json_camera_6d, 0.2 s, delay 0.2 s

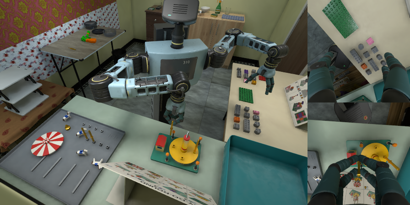R 95 81 777, -4 72 70, 95 24 -20, 0, tips 19 -6 130, 19 5 130, -19 9 130, -19 -9 131. L 637 -102 983, -1 73 68, 54 58 -61, 112, tips 19 66 131, 19 -66 131, -19 -66 131, -19 66 131. Base. Camera 1575, 1 -73 -69
{"right": {"position": [0.095, 0.081, 0.777], "rotation": [0.311, -0.653, 0.690, 0.950, 0.241, -0.199], "gripper": 0.000, "thumb": [0.019, -0.006, 0.130], "index": [0.019, 0.005, 0.130], "middle": [-0.019, 0.009, 0.130], "ring": [-0.019, -0.009, 0.131]}, "left": {"position": [0.637, -0.102, 0.983], "rotation": [0.844, -0.359, 0.398, 0.536, 0.583, -0.611], "gripper": 0.112, "thumb": [0.019, 0.066, 0.131], "index": [0.019, -0.066, 0.131], "middle": [-0.019, -0.066, 0.131], "ring": [-0.019, 0.066, 0.131]}, "base": [0.000, 0.000, 0.000]}

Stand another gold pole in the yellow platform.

{"right": {"position": [0.178, 0.098, 0.793], "rotation": [0.296, -0.654, 0.696, 0.955, 0.213, -0.207], "gripper": 0.000, "thumb": [0.019, 0.001, 0.127], "index": [0.019, -0.007, 0.124], "middle": [-0.019, -0.004, 0.124], "ring": [-0.019, 0.006, 0.124]}, "left": {"position": [0.637, -0.102, 0.983], "rotation": [0.844, -0.359, 0.398, 0.536, 0.583, -0.611], "gripper": 0.112, "thumb": [0.019, 0.066, 0.131], "index": [0.019, -0.066, 0.131], "middle": [-0.019, -0.066, 0.131], "ring": [-0.019, 0.066, 0.131]}, "base": [0.000, 0.000, 0.000]}
